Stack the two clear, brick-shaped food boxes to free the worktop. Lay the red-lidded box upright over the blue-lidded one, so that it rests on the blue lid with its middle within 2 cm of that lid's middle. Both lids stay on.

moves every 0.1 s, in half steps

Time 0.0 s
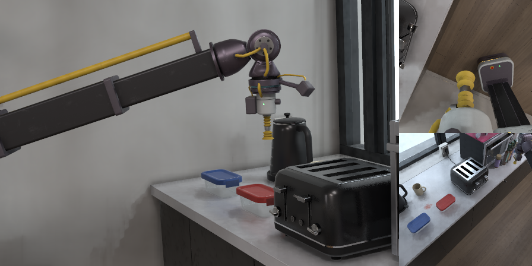C509 R536557575500600500464500407040e512516577

hold
R499500508
R502502522
R502504544
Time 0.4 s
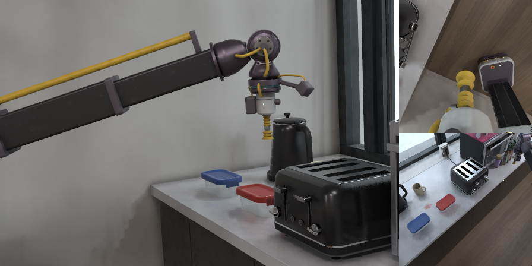C509 R536558580500600500464500407040e513516581

R501504568
R500506590
R503510606
R506514613
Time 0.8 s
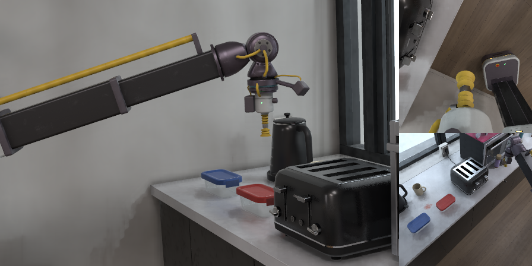C509 R537559597500600500464500407040e513517594

R506512613
R505512611
R505516611
R505520614
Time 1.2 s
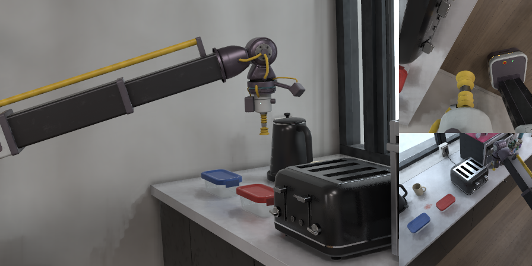C509 R538563621500600500464500407040e514520615

R503520616
R502520617
R504522613
R502524614
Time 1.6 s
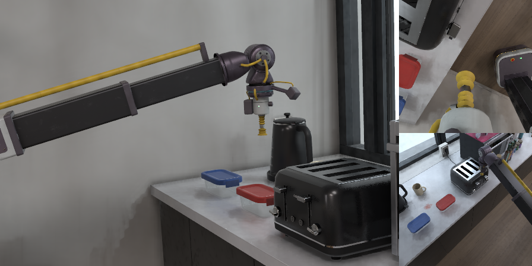C509 R539567645500600500464500407040e515524636

R500526615
R499526614
R502528611
R505532611
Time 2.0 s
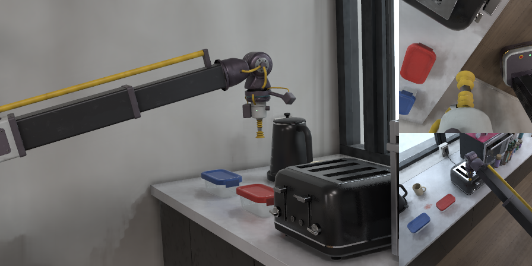C509 R539573668500600500464500407040e516529658

R505538611
R504542607
R503542600
R502550598
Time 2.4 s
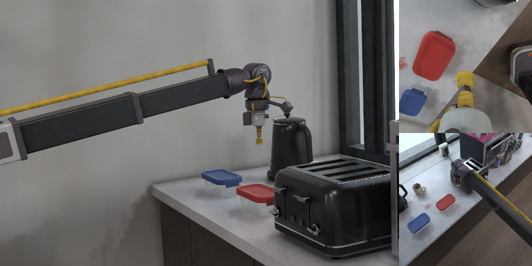C509 R541582690500600500464500407040e518536678

R501556597
R503564593
R502574588
R502580578
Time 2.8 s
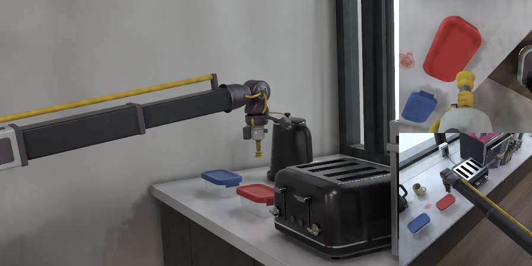C509 R541598711500600500464500407040e519552700

R501586566
R500582548
R501574530
R500554513
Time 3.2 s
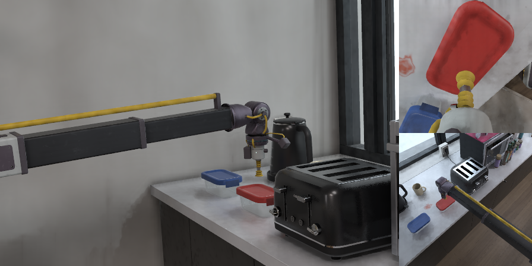C509 R541612718500600500464500407040e520563706

R501538504
R500520500
hold
hold
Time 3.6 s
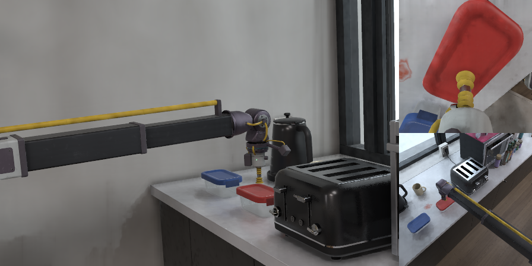C509 R541616719500600500464500407040e520568706

R500500500500500500460
R500502500
R498508501
R500510503
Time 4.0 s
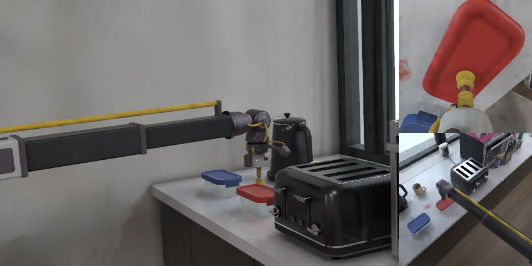C509 R541617719500600500464500407000e520569706

R500512503
R500512503
R498512501
R500512500
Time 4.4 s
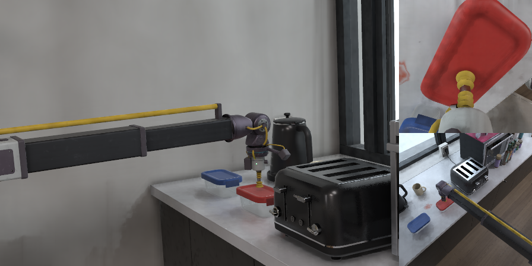C509 R541620719500600500464500407000e520571707

R500512500
R500510500
R500510500
R499510498
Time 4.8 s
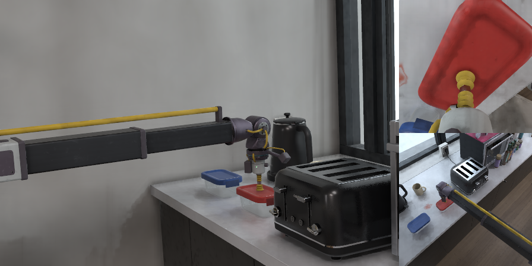C509 R541622719500600500464500407000e520573707

R499512498
R500498500
hold
hold
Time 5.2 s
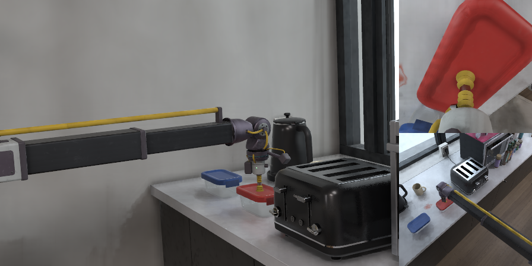C509 R541622719500600500464500407000e520574707

hold
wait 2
R497486500
R497470503
R493446513
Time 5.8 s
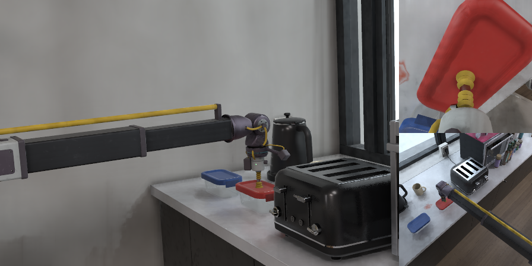C509 R541618720500600500464500407000e520571707

R487430528
R476422553
R465422572
R459438587
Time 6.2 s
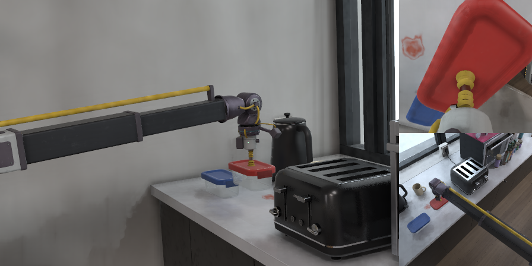C509 R536603732500600500464500407000e516558716

R454452596
R452466600
R452476603
R453486604
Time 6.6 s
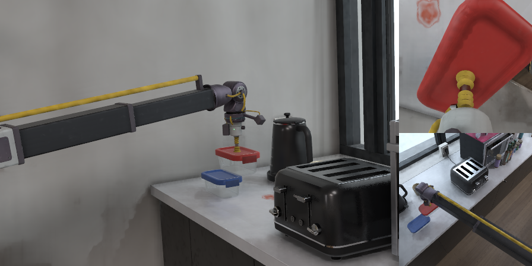C509 R526596753500600500464500407000e507551735

R454496606
R455504600
R456508595
R460512581
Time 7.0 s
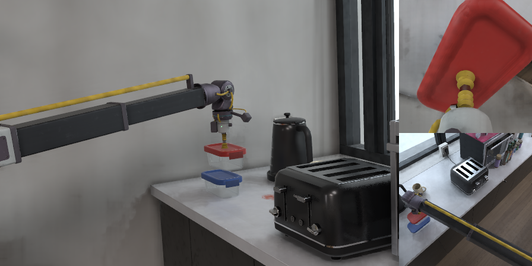C509 R517597773500600500464500407000e499551755

R469516564
R480520542
R492518522
R498510507
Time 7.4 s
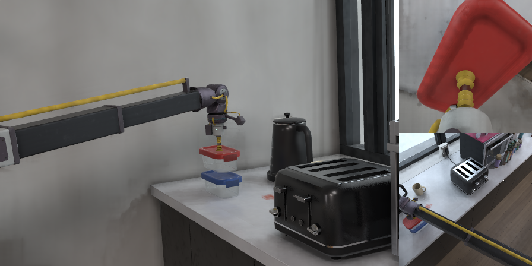C509 R513601781500600500464500407000e496554764

hold
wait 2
R500500500
R500504500
R500508500
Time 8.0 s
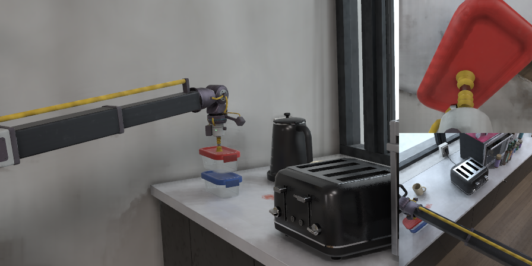C509 R513602781500600500464500407000e495556764

R502512499
R502512499
R500510500
R500510500
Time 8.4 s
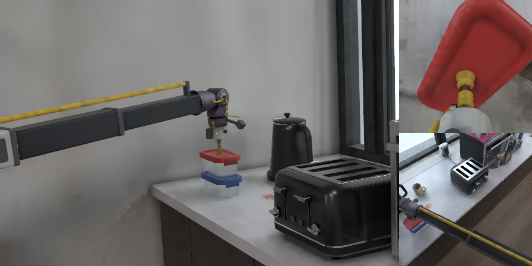C509 R513604781500600500464500407000e496558764

R500510500
R502510499
R500510500
R500514500
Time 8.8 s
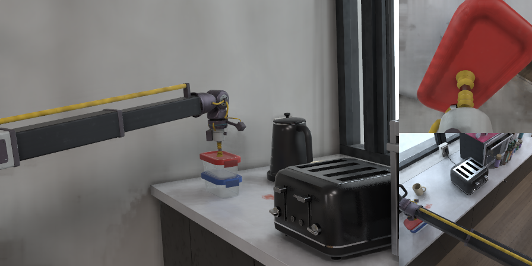C509 R514606781500600500464500407000e496559764

R500500500
R500498500
hold
hold
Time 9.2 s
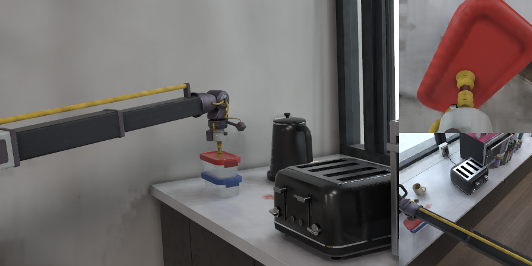C509 R514606781500600500464500407000e496559764

hold
hold
R500500500500500500530
hold
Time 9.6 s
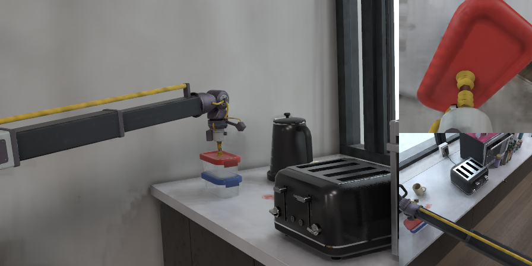C509 R514606781500600500464500407000e496559764

hold
hold
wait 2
R500498500
R500496500
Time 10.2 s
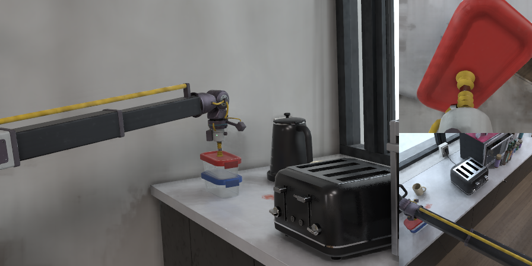C509 R514606781500600500464500407040e496559764

R502488499
R502472499
R502454499
R500434500
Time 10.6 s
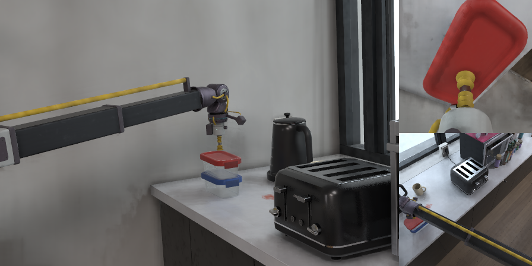C509 R514599781500600500464500407040e496554764

R500426500
R500426500
R500436500
R500456500
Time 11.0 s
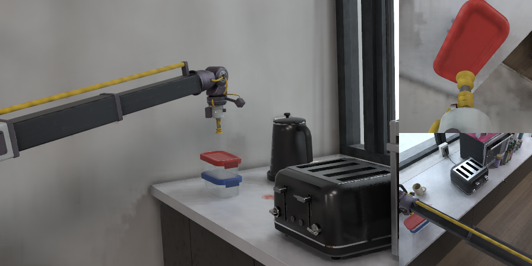C509 R514585781500600500464500407040e496541764

R500476500
R500490500
hold
hold
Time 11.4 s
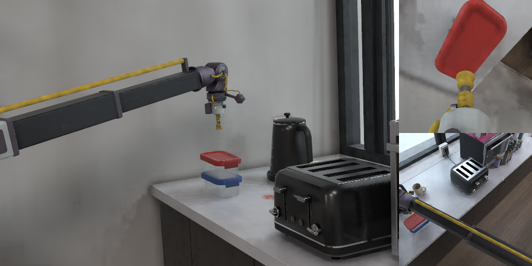C509 R514583781500600500464500407040e496538764

hold
hold
hold
hold
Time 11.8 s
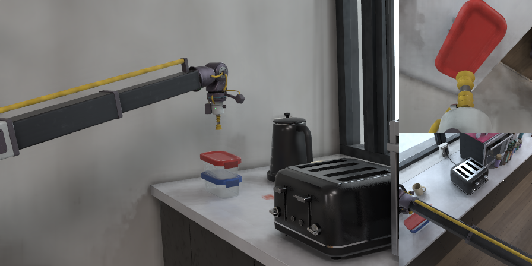C509 R514583781500600500464500407040e496538764

hold
hold
hold
hold
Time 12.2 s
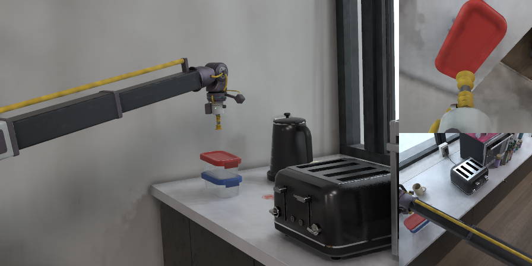C509 R514583781500600500464500407040e496538764

done
